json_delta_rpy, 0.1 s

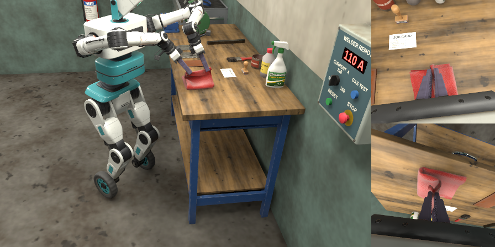R 430 163 995, 37 49 -79, -80 60 0, 8. L 490 253 998, 28 30 -91, 74 -67 1, 8. Camera 1449 -1193 1763, -51 66 -55, 79 61 1

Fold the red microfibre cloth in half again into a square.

{"right": {"position": {"x": -6.9, "y": 7.0, "z": -8.4}, "rotation": {"roll": -0.1, "pitch": 0.0, "yaw": 1.0}, "grip": 0.05}, "left": {"position": {"x": -7.9, "y": 7.7, "z": -8.9}, "grip": 0.06}}
